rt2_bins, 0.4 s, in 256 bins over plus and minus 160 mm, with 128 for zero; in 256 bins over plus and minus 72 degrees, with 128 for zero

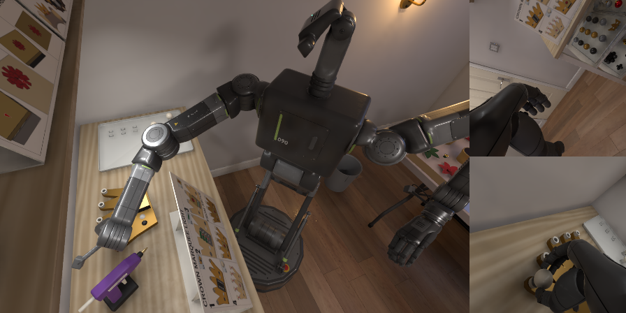R 564 -397 64, 0 0 -100, -17 -99 0, 29, tips 15 25 124, 24 69 125, 6 68 125, -10 42 56, -22 42 51. L 114 435 162, 35 27 -89, -77 63 -11, 60, tips 15 -9 124, 21 -84 125, 4 -84 125, -12 -85 122, -27 -84 111. Base. Camera 632 90 896, -58 -31 -75, -53 85 5

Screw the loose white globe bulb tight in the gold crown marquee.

0 129 128 128 128 128 157 161 128 126 128 128 131 128 128 131 128 128 128 128 128 128 128 128 128 128 128 128 128 96 128 128 128 128 128 128 128 128 128 128 128 128 128 128 128 128 128 128
